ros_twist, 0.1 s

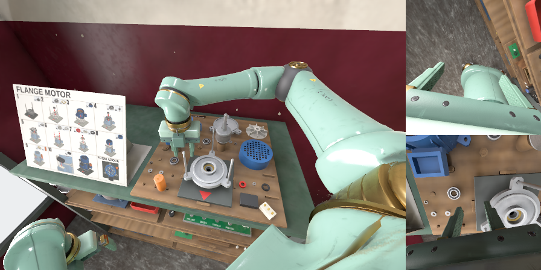R 461 -175 948, 3 -3 -100, -58 -81 1, 42. L 402 191 750, 0 0 -100, 0 -100 0, 110. Base. Head -34 43. Camera 158 -47 1323, 61 -41 -68, -56 -83 0

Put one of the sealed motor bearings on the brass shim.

right_twist: {linear: {x: 0.126, y: 0.070, z: -0.071}, angular: {x: 0.07, y: 0.12, z: 0.00}}
right_gripper: {position: 0.046}
left_twist: {linear: {x: 0.000, y: 0.000, z: 0.000}, angular: {x: 0.00, y: 0.00, z: 0.00}}
left_gripper: {position: 0.110}
cmd_vel: {linear: {x: 0.000, y: 0.000}, angular: {z: 0.00}}
head: {pan: 0.00, tilt: 0.00}
